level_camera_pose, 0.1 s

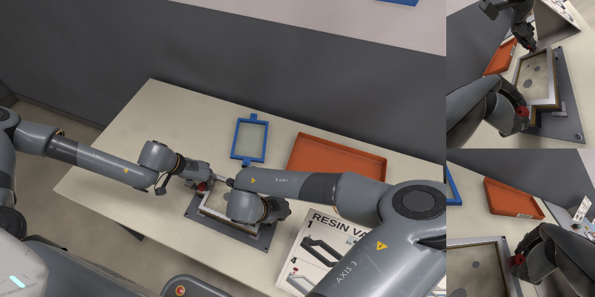R 121 759 260, 0 100 0, 94 0 34, 18, tips 16 29 123, 25 64 125, 6 63 125, -13 42 57. L -96 758 353, -1 100 -1, -99 -1 -15, 18, tips 16 -29 123, 25 -62 124, 6 -64 124, -13 -42 57. Base. Camera 1699, -3 83 55, 100 3 0
R530690315500600500594500534018t500500500i500500500m500500500r500500500 L476690338499600499401499485018t500500500i500500500m500500500r500500500 B500500500

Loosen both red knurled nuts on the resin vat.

R530690315500600500574500567003t503522492i499489496m500488495 L476690339500600500415500448003t503479493i499511496m500510496
